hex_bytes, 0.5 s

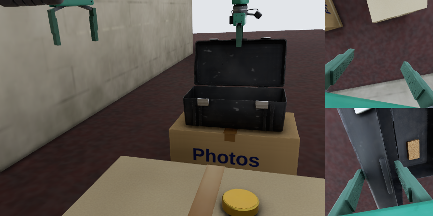R 343 159 1365, 1 100 1, -32 1 -95, 64. L -244 56 846, 0 100 0, -74 0 -68, 104. Base. Camera 722, -2 31 95, 100 6 0

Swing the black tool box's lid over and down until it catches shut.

7FDB7D73CA9E80B80256A800800800800800800000800800800
